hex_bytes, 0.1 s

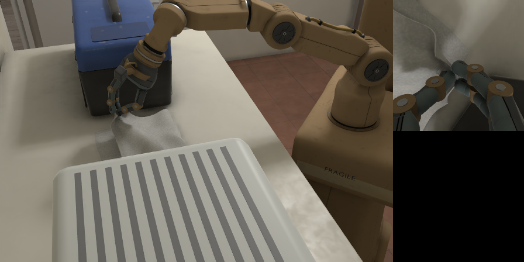R -175 493 748, -55 83 -10, -77 -46 44, 0, tips 0 -10 123, 10 1 124, -10 2 123. Camera 567, -1 60 80, 100 2 0

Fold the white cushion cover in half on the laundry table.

7EF816807800800800FFF800800800800800800800800800
